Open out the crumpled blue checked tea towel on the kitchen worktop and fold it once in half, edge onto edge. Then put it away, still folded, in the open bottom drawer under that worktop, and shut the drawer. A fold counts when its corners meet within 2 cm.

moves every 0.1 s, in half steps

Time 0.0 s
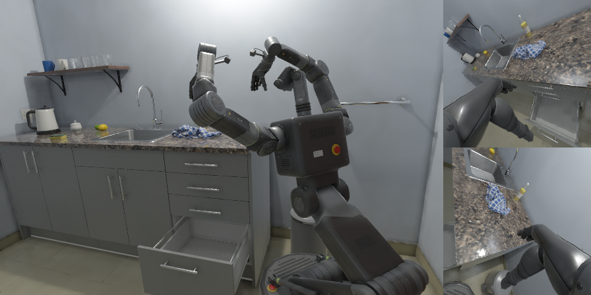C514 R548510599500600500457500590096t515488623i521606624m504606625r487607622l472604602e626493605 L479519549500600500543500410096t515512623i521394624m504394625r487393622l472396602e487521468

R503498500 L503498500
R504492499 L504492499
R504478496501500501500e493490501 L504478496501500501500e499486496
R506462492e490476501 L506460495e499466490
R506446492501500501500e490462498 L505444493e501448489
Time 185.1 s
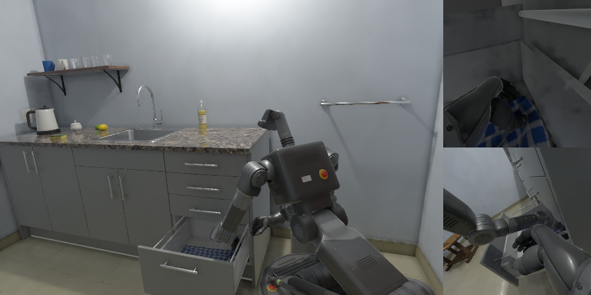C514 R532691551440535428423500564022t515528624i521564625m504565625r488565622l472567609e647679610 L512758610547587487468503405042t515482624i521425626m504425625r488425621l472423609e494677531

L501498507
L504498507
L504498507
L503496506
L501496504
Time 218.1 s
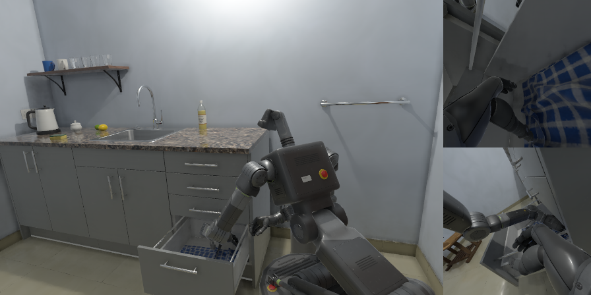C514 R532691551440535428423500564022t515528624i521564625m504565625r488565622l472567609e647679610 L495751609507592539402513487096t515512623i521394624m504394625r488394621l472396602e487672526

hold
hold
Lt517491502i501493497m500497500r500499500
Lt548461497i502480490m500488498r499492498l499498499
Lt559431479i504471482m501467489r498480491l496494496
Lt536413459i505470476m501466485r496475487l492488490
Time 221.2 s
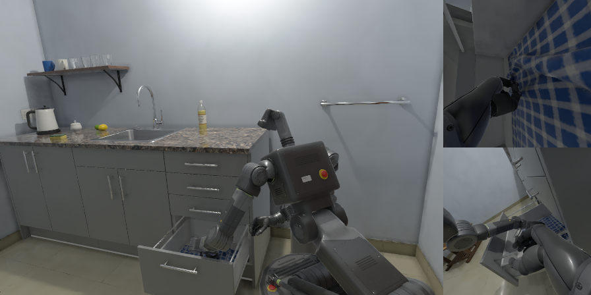C514 R532691551440535428423500564022t515528624i521564625m504565625r488565622l472567609e647679610 L465757594475582552407496462000t533422594i528394624m505460564r490463559l478462555e488670510

L505512526
L510502532
L510496532
L507490531
L506486530
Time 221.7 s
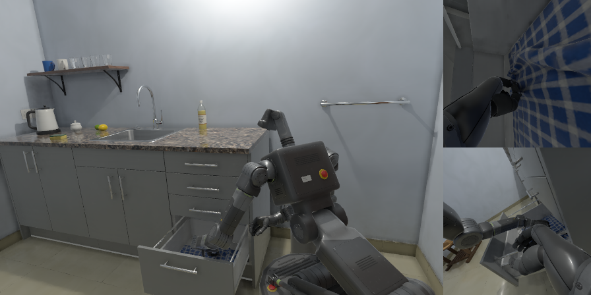C514 R532691551440535428423500564022t515528624i521564625m504565625r488565622l472567609e647679610 L466757601475582551407495462000t533422594i528394624m505460564r490463559l478462555e488672516

L501482531
L501484531
L501488531
L503492533
L503496533
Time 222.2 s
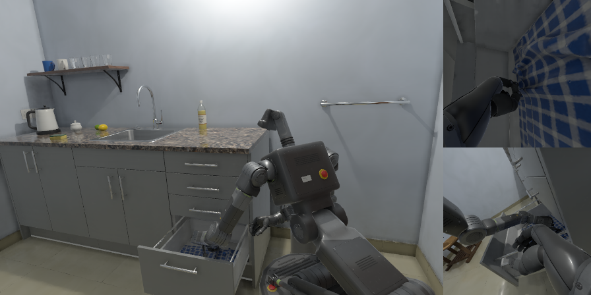C514 R532691551440535428423500564022t515528624i521564625m504565625r488565622l472567609e647679610 L467755609475582551407495462000t533422594i528394624m505460564r490463559l478462555e487672521

L503498533
L500488521
L494472508
L483462491
L474464475
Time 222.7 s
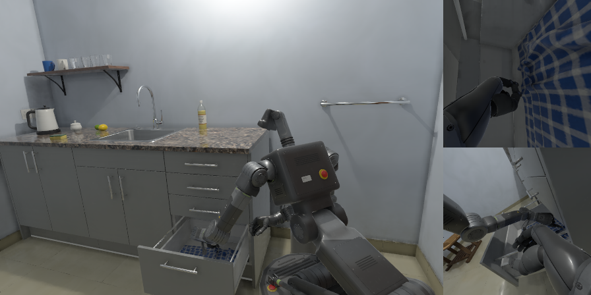C514 R532691551440535428423500564022t515528624i521564625m504565625r488565622l472567609e647679609 L465751612475582551408495462000t533422594i528394624m505460564r490463559l478462555e486671523

L464474454
L457482444
L459488446
L467490457e498494480
L481494474e502500490
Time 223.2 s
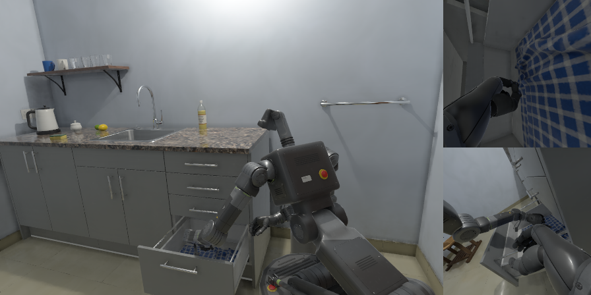C514 R532691551440535428423500564022t515528624i521564625m504565625r488565622l472567609e647679609 L456747600475582551407495462000t533422594i528394624m505460564r490463559l478462555e482667515

Le503502497
hold
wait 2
Lt499507508i498497498
Lt497527523i494498499m500499503r500499501
Lt490561531i491499499m501498507r501500502l501500501
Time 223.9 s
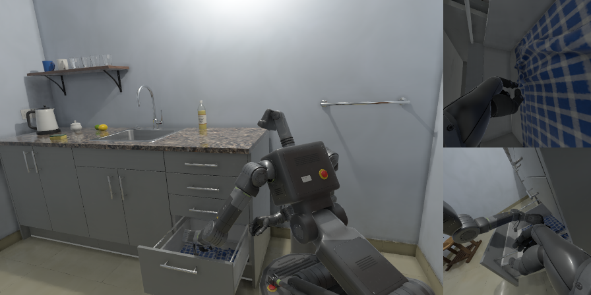C514 R532691551440535428423500564022t515528624i521564625m504565625r488565622l472567609e647679610 L455747600475582551407495462000t531438611i524395624m505459566r490462559l478462555e483667514

Lt487575521i492500500m501499507r500499505l501500502
Lt486560506i493499499m501499506r500499504l501499504
Lt490535496m500498504
Lt495515496r500499501l500499503
Lr500499501
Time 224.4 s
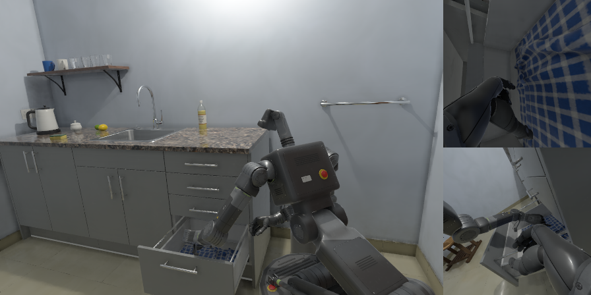C514 R532691551440535428423500564022t515528624i521564625m504565625r488565622l472567609e647679610 L455747600475582551407495462070t515511623i515395624m506457574r490461564l478461559e483667514

Lr500499501
Lt500501500r500499501
Lr500499501
hold
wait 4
L511496503499490493500t500496501i500510502
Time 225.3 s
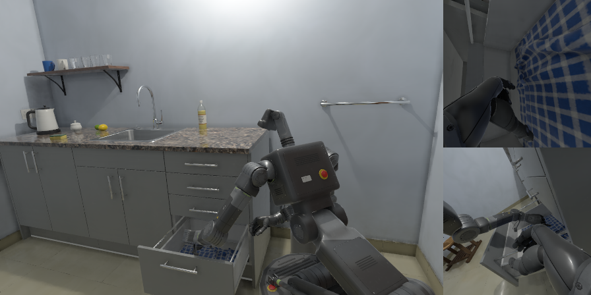C514 R532691551440535428423500564022t515528624i521564625m504565625r488565622l472567609e647679610 L456747600475582551408496462071t515512623i515395624m506457574r490460566l478461560e483667514

L524496505495482486500t500491502i500515502
L532496506491476478500t500489501i500516501
L535496506491474476500t500487500i500512500
L536496507490472474500t500490500i500511500
L536498507490472474500t500489500i500505500
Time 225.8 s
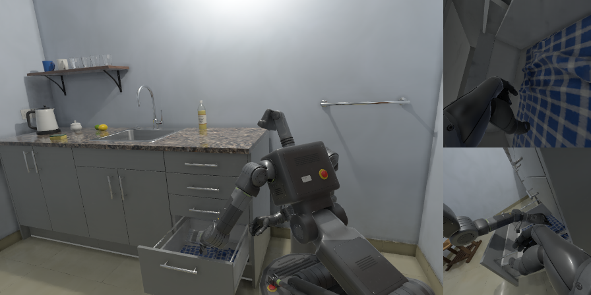C514 R532691551440535428423500564022t515528624i521564625m504565625r488565622l472567609e647679610 L464747601482590540418509443043t515495625i515418626m506457574r490460566l478461560e484668513

L534498507491472476500t500488500i500504500
L532498509491472476500t500498500i500503500
L531498510495472474500t500494500i501511499m500500498r500500499l501500498
L528500510500472476500t500498500i500502500m500500501r500500501l501500500
L527502508502472476500t500497500m500500501r500500501
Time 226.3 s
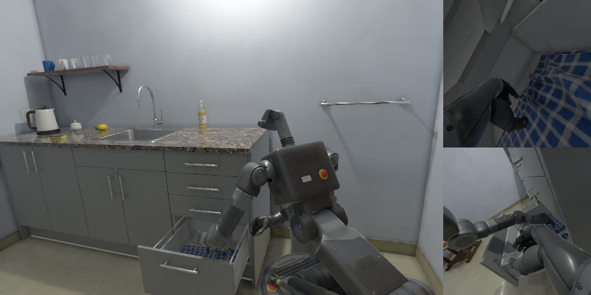C514 R532691551440535428423500564022t515528624i521564625m504565625r488565622l472567609e647679610 L471748603493594533437521425030t515486625i515424625m506457574r490460566l479461559e487670511

L525502510502472476500m500500501
L524502511502470476500t500499500
L524504508502470476500
L524504508502470476500
L522502509502472476500
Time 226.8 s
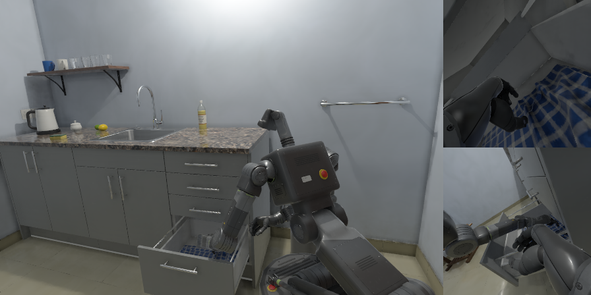C514 R532691551440535428423500564022t515528624i521564625m504565625r488565622l472567609e647679610 L477750605504594534463533413030t515485625i515422626m506457574r490460566l479461560e493673510

L519502509502476479500
L515500508502480485500
L510500505500488492500
hold
hold
L500496500501500501500
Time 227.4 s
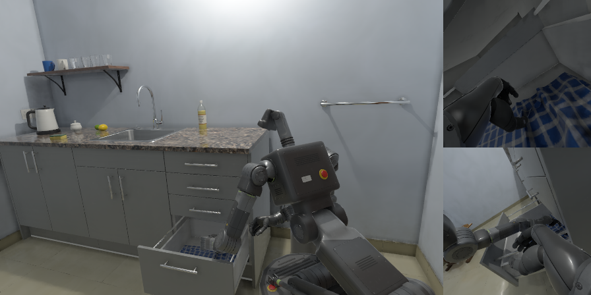C514 R532691551440535428423500564022t515528624i521564625m504565625r488565622l472567609e647679610 L480750607509593535477537410030t515485625i515422626m506457574r490460566l479461560e497675509

hold
hold
hold
L508514500493500501500
L514528501487500504500
L515534505487500504500
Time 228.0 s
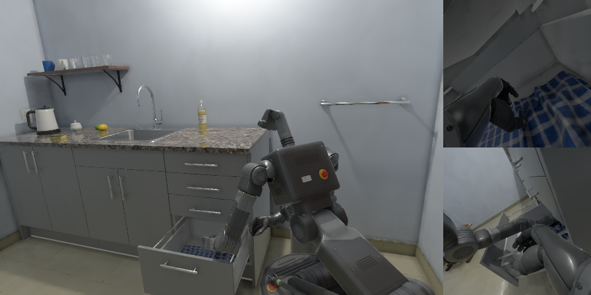C514 R532691551440535428423500564022t515528624i521564625m504565625r488565622l472567609e647679610 L481753607508594532476533409030t515485625i515422626m506457574r490460566l479461560e497675511

L511526506490500504500
L509520510
L506514513
L505510517
L505502517
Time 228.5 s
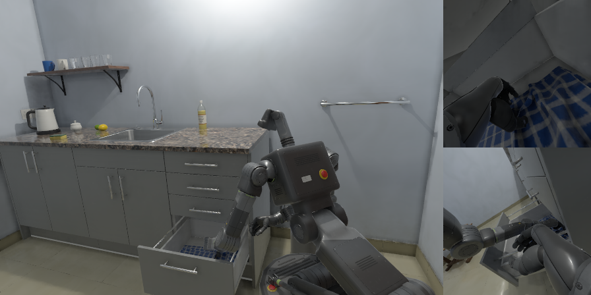C514 R532691551440535428423500564022t515528624i521564625m504565625r488565622l472567609e647679610 L483759609507596528476529407030t515485625i515422626m506457574r490460566l479461560e497677515

L506498519
L505498517
hold
hold
hold
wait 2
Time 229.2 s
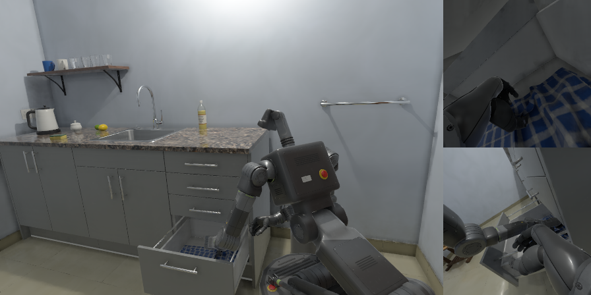C514 R532691551440535428423500564022t515528624i521564625m504565625r488565622l472567609e647679610 L484759612507596528476529407030t515485625i515422626m506457574r490460566l479461560e497677518

Lt500495500i500505500
hold
Lt500495500i500505500
Lt500495500i500505500
Lt500495500i500505500
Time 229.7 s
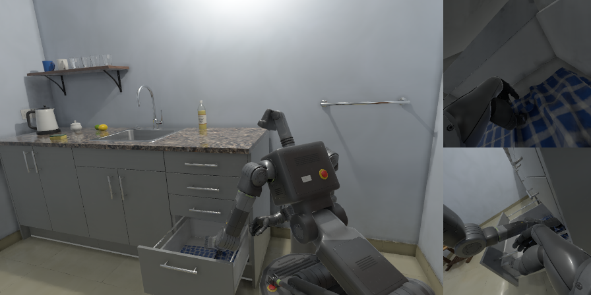C514 R532691551440535428423500564022t515528624i521564625m504565625r488565622l472567609e647679610 L484759612507596528476529407020t515478625i515429626m506457574r490460566l479461560e497677518

Lt500495500i500506500
Lt500495500i500506500
Lt500495500i500506500
Lt499495500i500506500
Lt499495500i500506500
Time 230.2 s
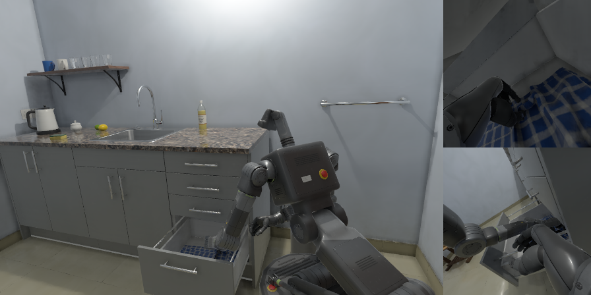C514 R532691551440535428423500564022t515528624i521564625m504565625r488565622l472567609e647679610 L484759612507596528476529407008t515471625i515438626m506457574r490460566l479461560e497677518

Lt500495500i501506500
Lt500494500i501506500
Lt500494500i501506500
Lt500494500i501506500
Lt500494499i501506499
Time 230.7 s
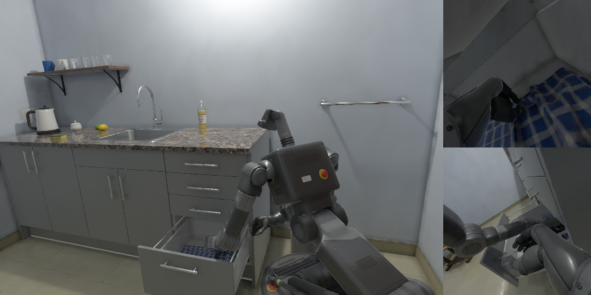C514 R532691551440535428423500564022t515528624i521564625m504565625r488565622l472567609e647679610 L484759612507596528476529407000t515462625i517446626m506457574r490460566l479461560e497677518

Lt500494499i501507498
Lt500493499
Li500503499
Lt500494498i500506498r500500499l500500499
Lt501490496i502511496m500500497r500500497l500500498
Lt502486495i503515495l500500497
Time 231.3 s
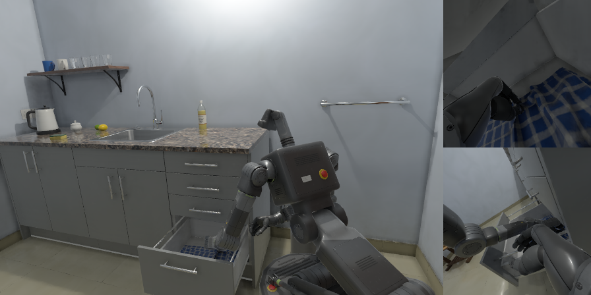C514 R532691551440535428423500564022t515528624i521564625m504565625r488565622l472567609e647679610 L484759612507596528476529407000t515461625i516447626m506457574r490460565l479461559e497677518

Lm500500497r500500497
Lm500500497r500500497l501499497
Lm500500497r500500497
Li500513495m500500497r500500497l501499498
Lm500500497r500500497l500500498
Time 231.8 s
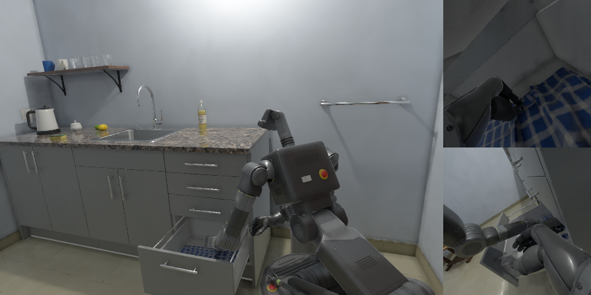C514 R532691551440535428423500564022t515528624i521564625m504565625r488565622l472567609e647679610 L484759612507596528476529407000t513460625i517450625m506456568r490460560l479460555e497677518

Li501513495m500500497l500500498
Lt503486495m500500497r500499497l500500498
Lm500500497l500499498
Lm500499498
Lm500499498r499499499l500499499
Lm500499499
Lr500498499
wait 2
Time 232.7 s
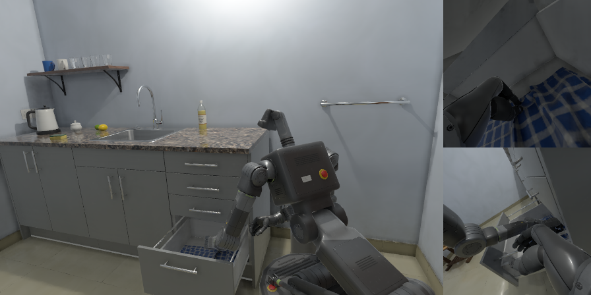C514 R532691551440535428423500564022t515528624i521564625m504565625r488565622l472567609e647679610 L484759612507596528476529407000t513460625i517450625m506455563r490457556l478459551e497677518

hold
Lr499500500
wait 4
L503486503503500500500t504483494i503515494
L504476504506500497500t504477491i504521490
L504468507509500498500t504476491i504522490
L504468507509500498500t504476490e508502490
L507470507510500499500i504522489
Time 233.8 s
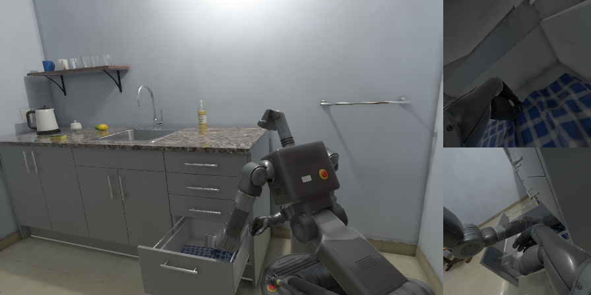C514 R532691551440535428423500564022t515528624i521564625m504565625r488565622l472567609e647679610 L484754614508594532476533409000t513459625i517451625m506455563r490457556l478459551e497677516

L508472506511500498500t505476490
L507472507513500496500i504522489
L504474507513500496500
L504482504
hold
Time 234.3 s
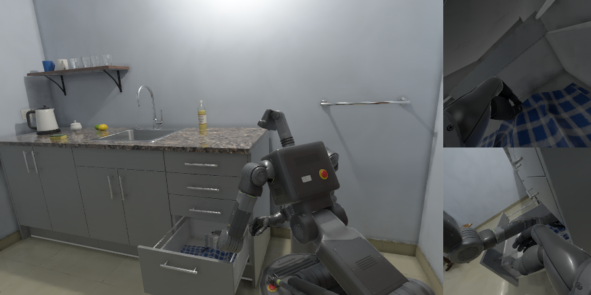C514 R532691551440535428423500564022t515528624i521564625m504565625r488565622l472567609e647679610 L486748616510591541477542412000t512459624i517450625m506455563r490457556l478459551e500678514

hold
hold
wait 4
L503510506496500501500
L502522511490500504500
L504530516486500505500
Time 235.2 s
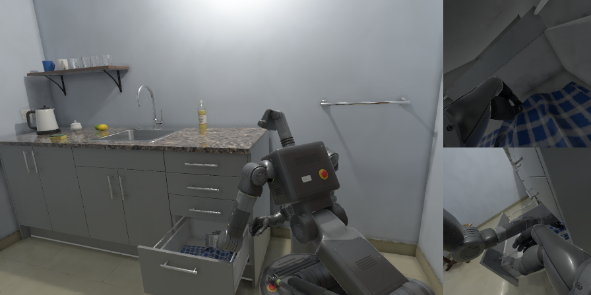C514 R532691551440535428423500564022t515528624i521564625m504565625r488565622l472567609e647679610 L486751617509592537477538411000t512459624i517450625m506455563r490457556l478459551e499678516

L499530514484500504500
L499530511483500505500
L498530510483500505500
L498528507483500505500
L497526506483500505500
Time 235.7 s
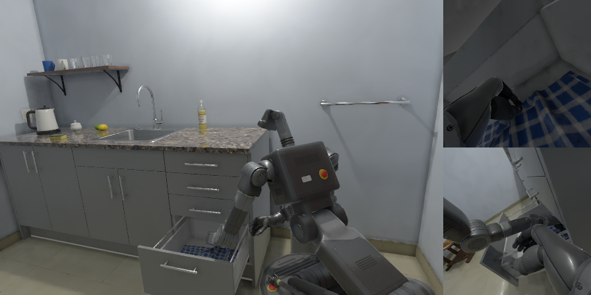C514 R532691551440535428423500564022t515528624i521564625m504565625r488565622l472567609e647679610 L486759619506597524476524406000t512459624i517450625m506455563r490457556l478459551e496677524

L497514503
L499504501494500503500
hold
hold
hold
L507486496507500499500
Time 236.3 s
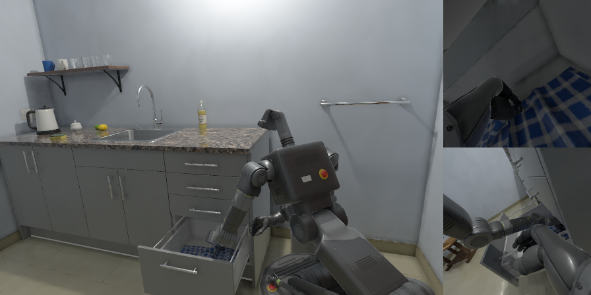C514 R532691551440535428423500564022t515528624i521564625m504565625r488565622l472567609e647679610 L485761619505598520475520405000t512458624i517450625m506455563r490457556l478459551e494677526

L510474493516500496500
L513466491520500495500
L513464494519500494500
L516466494517500495500
L513466494516500496500
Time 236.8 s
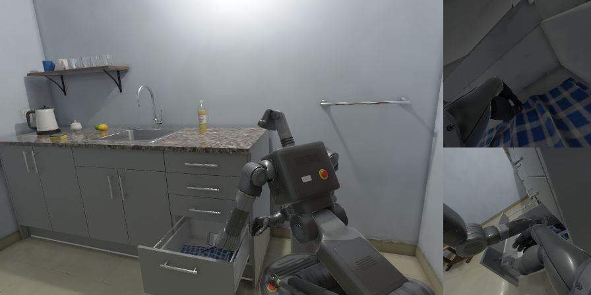C514 R532691551440535428423500564022t515528624i521564625m504565625r488565622l472567609e647679610 L488754618508594533476534409000t512459624i517450625m506455563r490457556l478459551e498678519

L513468494514500498500
L509470495513500496500
L507480496
L501490499504500499500
hold
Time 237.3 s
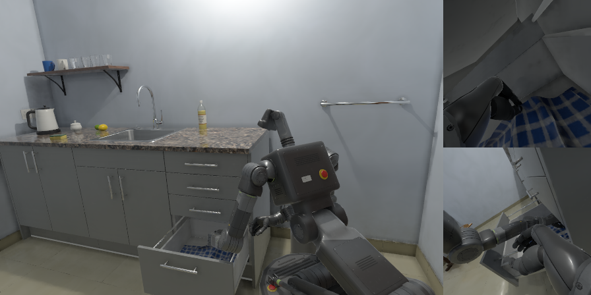C514 R532691551440535428423500564022t515528624i521564625m504565625r488565622l472567609e647679610 L490749617510591541477542412000t512459624i517450625m506455563r490457556l478459551e500678514

hold
hold
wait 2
L503508503494508503500
L505520506488518505500
L505528506486524505500
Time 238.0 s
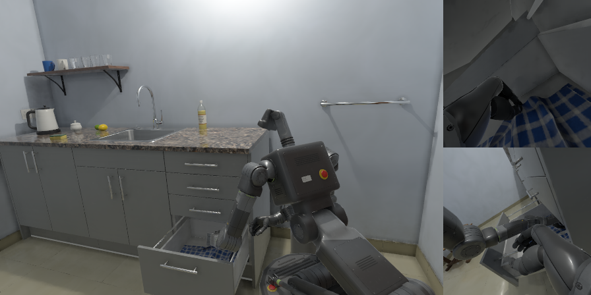C514 R532691551440535428423500564022t515528624i521564625m504565625r488565622l472567609e647679610 L490752618511593536470537412000t512459624i517450625m506455563r490457556l478459551e499678517

L507528505483524505500
L505528506481524506500
L504526507480524510500
L503528506480522510500
L503524503483520511500
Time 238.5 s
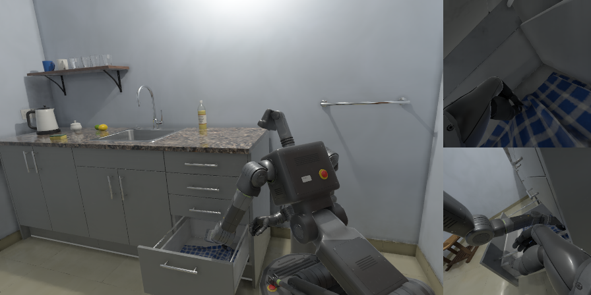C514 R532691551440535428423500564022t515528624i521564625m504565625r488565622l472567609e647679610 L491759619510598519451521415000t511458624i517450625m506455563r490457556l478459551e492676528

L501514501487514506500
hold
L500498500
hold
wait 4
L497496500501492501500
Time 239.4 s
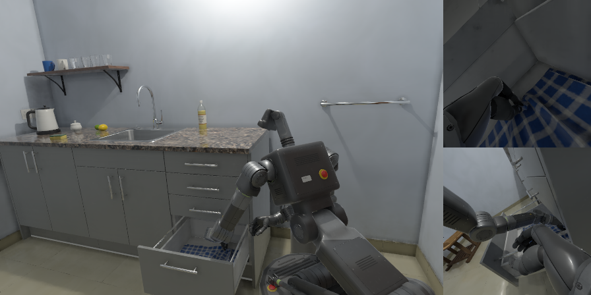C514 R532691551440535428423500564022t515528624i521564625m504565625r488565622l472567609e647679610 L491761619509599514447517417000t511458624i517450625m506455563r490457556l478459551e491675532

L493498501501484501500
L489498502500478500500
L488498505500478500500e510506491
L490496504500480500500
L493496504501482501500
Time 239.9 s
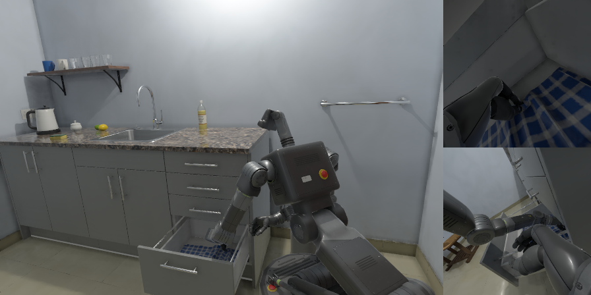C514 R532691551440535428423500564022t515528624i521564625m504565625r488565622l472567609e647679610 L489761620507599516462517409000t512458624i517450625m506455563r490457556l478459551e493676529

L494496503501488501500
hold
L500498500500498500500
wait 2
L501498501t506480492i504519491m500500501
L501498504t504495497i501504497m500501505r500502503l500500502
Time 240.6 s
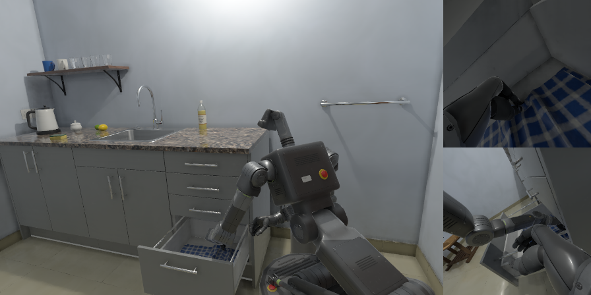C514 R532691551440535428423500564022t515528624i521564625m504565625r488565622l472567609e647679610 L488761620506599516466517408000t512458624i517450625m506455563r490457556l478459551e493676528

L503496506t504512500i499486501m500501509r500501505l501502507
L503496506t503518500i498480500m500499507r500501506l500501505
L503496506t504519500i498479500m500500503r500501504l500501503
L503496506t501510500i499490500m500500502r500500502l500500502
L503496506t500503500i500498500r500500502
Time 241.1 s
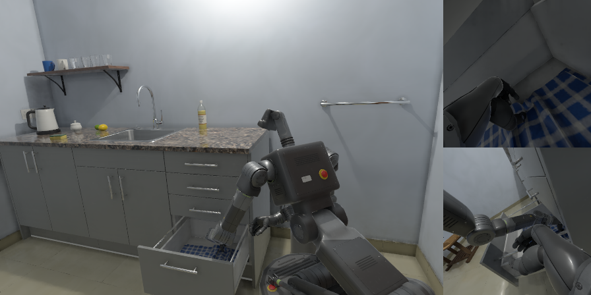C514 R532691551440535428423500564022t515528624i521564625m504565625r488565622l472567609e647679610 L488761621506599516466517408019t516477624i515429625m506456572r490459563l478460557e493676530

L503496506m500500502r500500502
L503496506m500500502r500500502l501500501
L503496506t500499500r500500502
L503492506503500500500
L501488504506500497500r500501501l500501501
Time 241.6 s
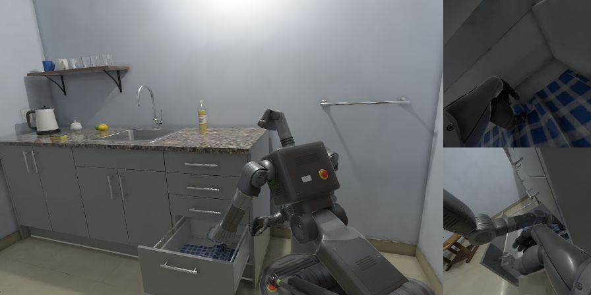C514 R532691551440535428423500564022t515528624i521564625m504565625r488565622l472567609e647679610 L489760623506598517466518408018t515477624i515430625m506456574r490459566l479460559e493676531

L500482503510500496500
L497478500510500496500
L494478497510502496500
L488476492512504495500
L477472486516506494500
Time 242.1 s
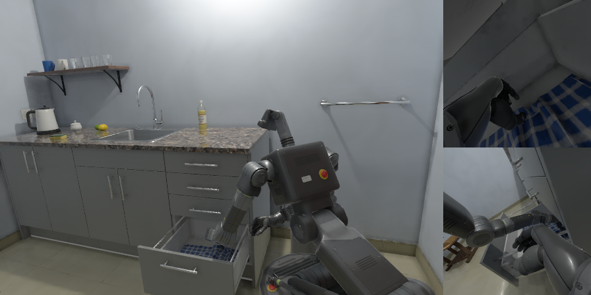C514 R532691551440535428423500564022t515528624i521564625m504565625r488565622l472567609e647679610 L488756623510596525466526410018t515476624i515430625m506456574r490460566l478461560e494677528

L464468481519508494500
L460466477519508494500
L463468480516508494500
L478478488510504496500
L490490495506502497500
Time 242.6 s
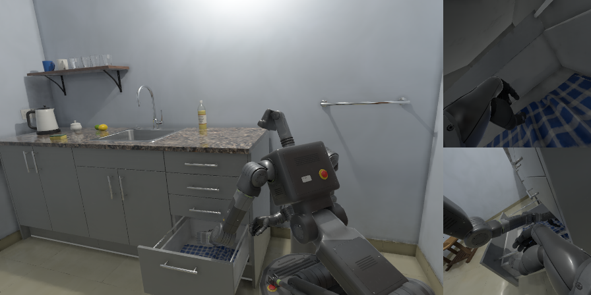C514 R532691551440535428423500564022t515528624i521564625m504565625r488565622l472567609e647679610 L480749619516592536462540416018t515476624i515430625m506456574r490460566l478461560e492676525

hold
hold
hold
Lt500501501i500499501m500500501
Lt500508502i500490502m499500511r500501505l501500501
Lt500521502i501481502m498490532r500499524l502503513
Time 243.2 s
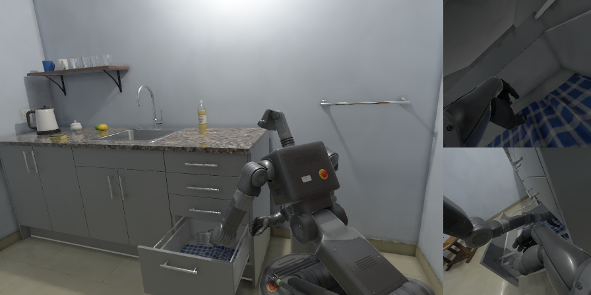C514 R532691551440535428423500564022t515528624i521564625m504565625r488565622l472567609e647679610 L480749619517591537462541417026t515481626i515423627m506457582r490461570l479462561e493676525

Lt500530499i502472499m497462546r497473550l499490537
Lt500527497i504478498m498441537r497440548l493459546
Li505485497m500449517r497442528l491438528
Lm501476501r501460504l495450505
Lm500491499r501483498l499473493
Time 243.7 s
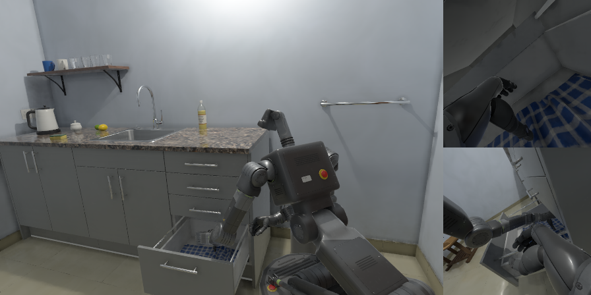C514 R532691551440535428423500564022t515528624i521564625m504565625r488565622l472567609e647679610 L480749619517591537462541417096t515512623i521395624m504397625r487398623l472403606e493676525

Ll500490495
Ll500494497
hold
hold
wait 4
L495486477t500493501i500505501m500502500r500502500l500502501
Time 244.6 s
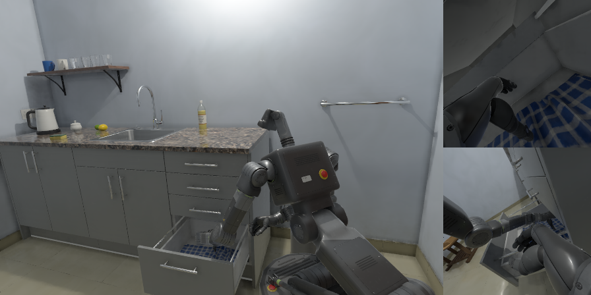C514 R532691551440535428423500564022t515528624i521564625m504565625r488565622l472567609e647679610 L480749619517591537462541417096t515512623i521394624m504394625r488393622l472395602e493676525

L489472453499498501500t500491501i500508501m500505500r500505500l500504502
L485462433499496501500t500492501i500508501
L485458430500496500500t500494500i500505500m500505500r500504500
L486454431501496499500t500494500i500505500m500505500r500504500
L487446433t500495500i500505500m500505500r500505500
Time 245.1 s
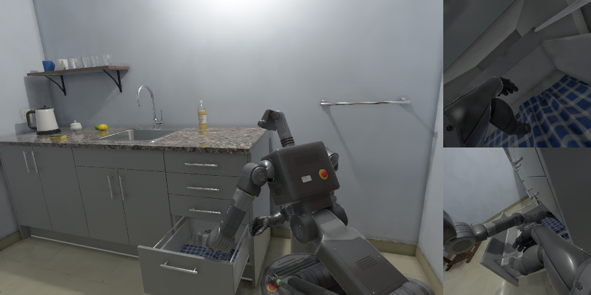C514 R532691551440535428423500564022t515528624i521564625m504565625r488565622l472567609e647679610 L476740603515591538465541416080t515499624i521406625m504402625r488401622l472399604e490671508

L491432437500496500500t500493500i500505500m500505500r500505500l500497498e491460422
L493420439500496500500t500493500i500505500m500505500r500505500
L497408440500494500500t500494500i500505500m500505500r500505500l500497499
L498404442t500495500i500505500m500505500r500505500
L500402441500496500500t500495500i500505500m500505500r500505500
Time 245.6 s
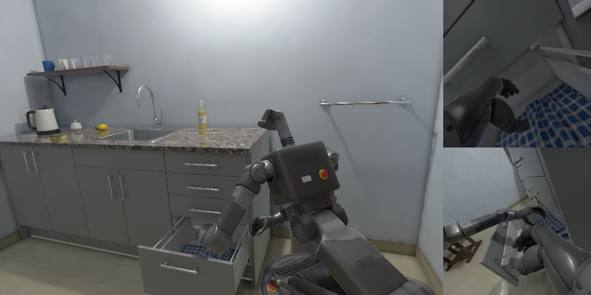C514 R532691551440535428423500564022t515528624i521564625m504565625r488565622l472567609e647679610 L475720589514591538467540414063t515490624i521414625m504409625r488409622l472395602e487657488

L500402435500496500500i500505500m500505500r500505500e501426424
L502408425501496499500t500496500i500505500m500505500r500505500
L501414415501496499500t500497500i500505500m500505500r500505500
L497422402t500497500i500505500m500505500r500505500
L496428395501498499500t500497500i500505500m500505500r500505500e571454430
